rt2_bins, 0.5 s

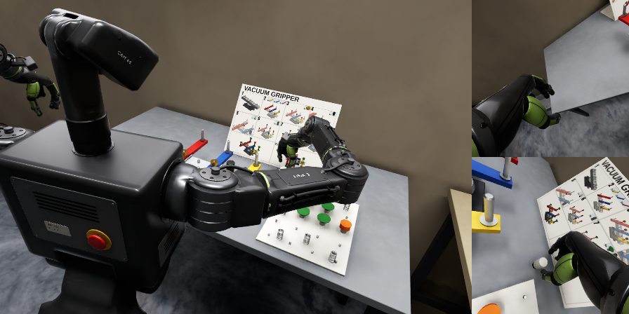R 591 -326 67, 0 0 -100, 76 65 0, 23, tips 15 20 124, 15 74 125, 6 43 74, -10 40 66, -21 39 60. L 329 421 265, 0 0 -100, -100 0 0, 42, tips 15 -19 124, 23 -76 125, 6 -76 125, -10 -40 66, -21 -39 59. Base. Camera -358 -343 660, 83 18 -53, 25 -97 6

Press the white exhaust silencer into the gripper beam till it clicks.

0 128 130 107 128 128 128 194 128 128 128 128 128 128 128 128 128 128 128 128 128 128 128 128 128 128 128 128 128 142 128 128 128 128 128 128 128 128 128 128 128 128 128 128 128 128 128 128
